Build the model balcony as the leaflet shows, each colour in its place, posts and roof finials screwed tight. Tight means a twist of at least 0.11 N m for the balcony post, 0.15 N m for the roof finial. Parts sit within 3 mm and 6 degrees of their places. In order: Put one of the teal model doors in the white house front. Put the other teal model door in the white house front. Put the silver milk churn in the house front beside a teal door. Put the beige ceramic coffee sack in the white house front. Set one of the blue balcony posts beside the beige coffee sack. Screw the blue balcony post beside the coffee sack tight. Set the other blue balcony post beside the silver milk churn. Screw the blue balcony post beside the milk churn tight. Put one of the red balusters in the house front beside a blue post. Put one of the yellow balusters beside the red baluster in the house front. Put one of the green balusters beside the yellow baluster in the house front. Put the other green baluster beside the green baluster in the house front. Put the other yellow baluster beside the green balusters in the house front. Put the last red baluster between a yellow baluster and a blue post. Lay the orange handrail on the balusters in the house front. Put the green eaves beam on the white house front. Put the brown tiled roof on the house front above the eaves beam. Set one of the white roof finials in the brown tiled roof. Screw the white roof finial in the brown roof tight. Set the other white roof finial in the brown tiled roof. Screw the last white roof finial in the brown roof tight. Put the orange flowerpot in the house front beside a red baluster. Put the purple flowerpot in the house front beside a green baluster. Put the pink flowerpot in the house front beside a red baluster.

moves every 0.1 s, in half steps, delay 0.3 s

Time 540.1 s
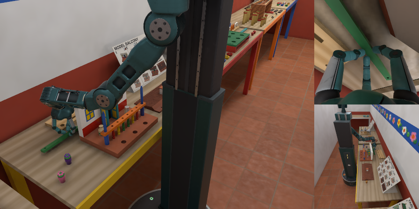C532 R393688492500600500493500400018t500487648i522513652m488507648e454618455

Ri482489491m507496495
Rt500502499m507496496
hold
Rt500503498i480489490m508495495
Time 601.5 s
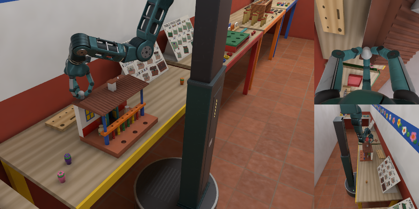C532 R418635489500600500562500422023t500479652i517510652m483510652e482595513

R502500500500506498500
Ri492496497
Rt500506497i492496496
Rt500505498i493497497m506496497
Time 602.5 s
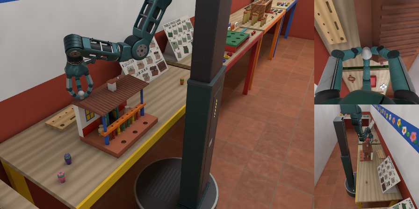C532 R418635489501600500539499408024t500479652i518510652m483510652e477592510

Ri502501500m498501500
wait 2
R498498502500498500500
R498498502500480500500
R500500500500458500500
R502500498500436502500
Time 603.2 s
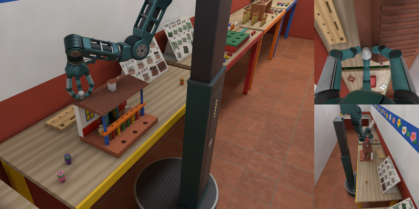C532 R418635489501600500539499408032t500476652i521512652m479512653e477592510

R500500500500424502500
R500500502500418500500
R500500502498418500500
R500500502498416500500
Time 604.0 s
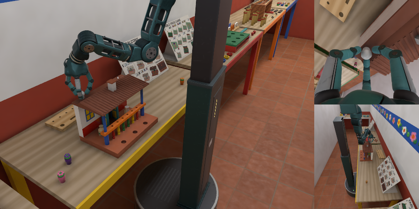C532 R418635490501600500595499468032t500476652i521512652m479512653e487598519

R500500500500490500500
hold
Rt500502500i498499500m503498500
Rt500504500i496498500m505497500
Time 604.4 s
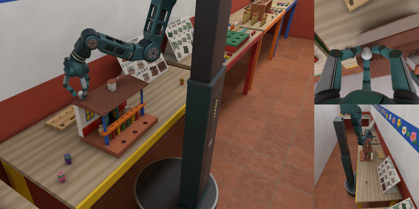C532 R418635490500600501599500515032t500476652i521512652m479512653e490599522

Ri496498500
Rt500504500i496497500m502499500
Rt500504500i500500499m500500499
Rt500501500i497498499m504498499
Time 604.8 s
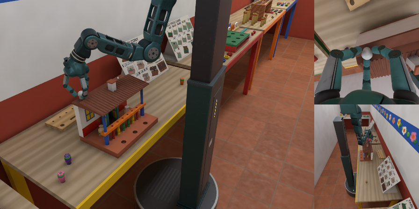C532 R418635490500600501599500516028t500477652i520511653m481511653e490599522

Rt500504498i493496497m509495496
Rt500506496i488493494m513493494
R500500500500502500500t500508496i488493494m513493493
R500500500500516500500m512493494
R500500500500534500500t500507497
R500500500500550500500
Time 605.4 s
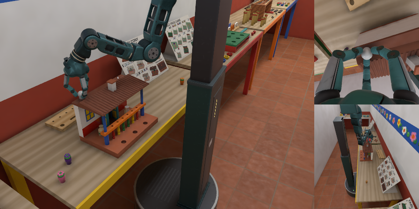C532 R418635490500600501599500516023t500480652i518510652m483510653e490599522

R500500500500562500500
R500500500500568500500
R500500500500568500500
R500500500500566500500
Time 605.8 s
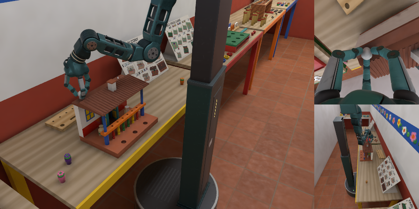C532 R418635490500600500600500493023t500481652i517510652m483510652e489599520

R500500500502566500500
R500500498502566498500
R500498498500566498500
R500498500500556500500
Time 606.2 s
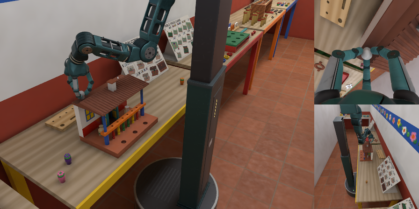C532 R418635490500600500583500445023t500481652i517510652m483510652e485596516

R500500500500542500500t500506498i492495496m509495496
R500498500500524500500t500502499i497498499m503498499
Rt500499500i501500500m499500500
Rt500499500i501501500m499501500
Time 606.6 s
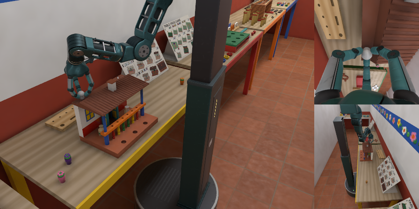C532 R418635490501600500552499415023t500480652i517510652m483510652e479593511

R500500500t500498500i501501500m499501500
Rt500498500i502501500m498501500
hold
hold
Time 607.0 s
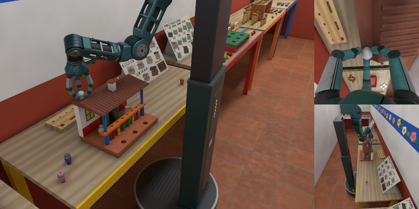C532 R418635490501600500539500408027t500478652i520511653m481511653e477592510

R500500500500496500500t500499500m498501500
R500500500500480500500
R500500500500458500500
R502500500500438500500t500499501
R502500500500424500500
R502498500500418500500t500499500i501500500
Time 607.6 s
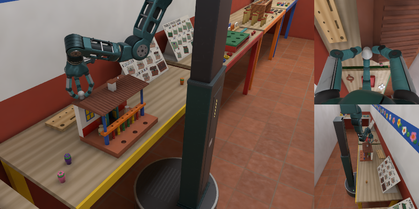C532 R418635490501600500545500411031t500476652i521512653m479512653e478592511

R500498500500416500500
R500500502498416500500
R500500502498420502500
R500500502500432502500
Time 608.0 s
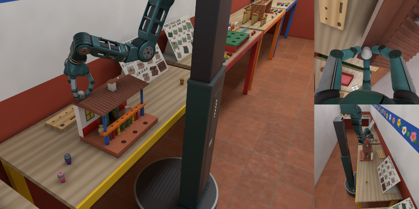C532 R418635489501600501585499447032t500475653i521512653m478513653e484596515

R498500500500448500500
R498500500498472500500
R500500500498490500500
hold
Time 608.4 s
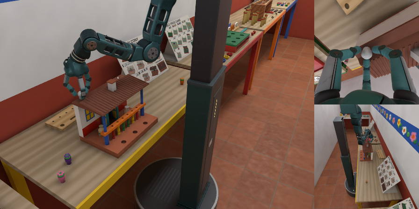C532 R418635490500600501600500503033t500475652i521512653m478513653e489599521

Rt500502500i497498500m503498500
Rt500505500i495497500m505497500
Rm505497500
Rt500505500i498499499m505497499
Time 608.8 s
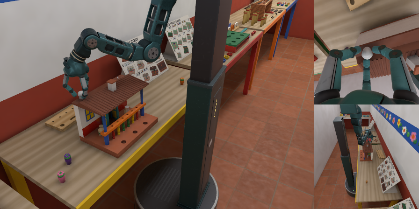C532 R418635489500600500599500516033t500475652i521512653m478513653e490599522

Rt500502500i500500499m501499499
Rt500503498i494497497m506497497
Rt500506497i489494495m509495495
Ri490494496m509495496
R500500500500502500500t500505498
R500500500500516500500
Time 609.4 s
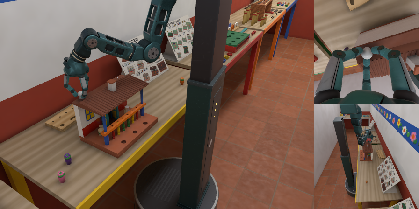C532 R418635489500600500599500516024t500480652i519511652m482510653e490599522

R500500500500534500500
R500500500502552500500
R500500500502562500500
R500500500500566500500
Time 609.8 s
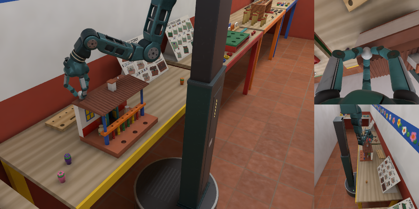C532 R418635490500600500600500507023t500480652i518510652m483510652e489599522

R500500500500568500500
R500502500500568500500
R500500500500566500500
R500500500500566500500t500506498i491495496m510495496
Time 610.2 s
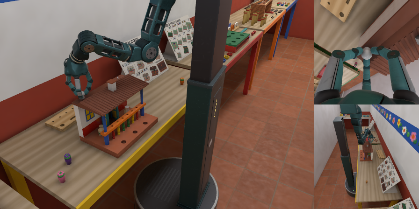C532 R418635490501600500592499462023t500480652i518510652m483510652e487598518

R500500500502566498500t500507497i490494496m510494495
R500500500502556498500
R500500500500542500500t500505498i492495497m509495496
R500500500500524500500
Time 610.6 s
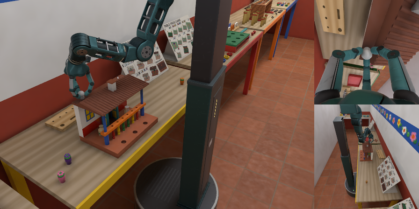C532 R418635490500600500562500422023t500480652i518510652m483510652e482595513

hold
hold
Rt500504498i494496497m507497497
Rt500501499i498499499m502499499
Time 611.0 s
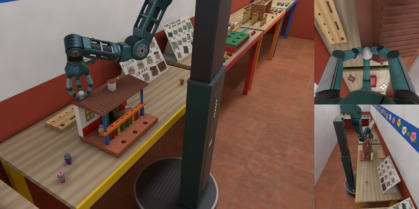C532 R418635490501600500539500408023t500480652i518510653m483510652e477592510

Rt500499500i501500500m499500500
Rt500499500i501501500m499501500
Rt500498500i502501500m498501500
Rt500498500i502501500m498501500
Rt500498500i502501500m498501500
Rm498501500
R502500500500496500500t500499501
R502498500500480500500
R500498500500458500500t500499500
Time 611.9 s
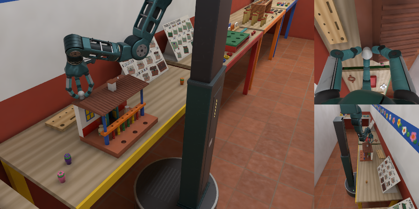C532 R418635490501600500539500408030t500477652i521512653m480512653e477592510

R500500500500438500500
R500500502500424500500
R500500500498418500500
R500500500498416500500
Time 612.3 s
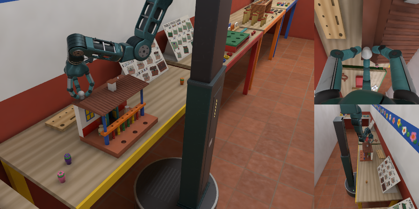C532 R418635490501600500559500419032t500476653i521512653m479512653e479593511

R500500502500418502500
R500500500500420502500
R500500500498432500500
R500500502498446500500
